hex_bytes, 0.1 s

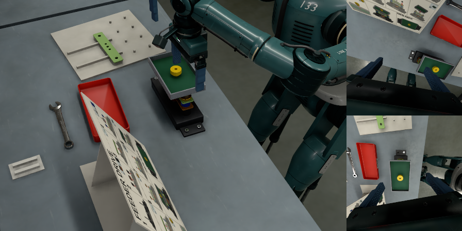R -19 824 1301, 1 100 0, 81 -1 58, 110. L 20 831 1023, 0 100 0, -45 0 89, 110. Base. Camera 1128, -1 69 72, 100 2 0

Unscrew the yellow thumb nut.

80080080080080080000080080080080080080000085F80B7F7
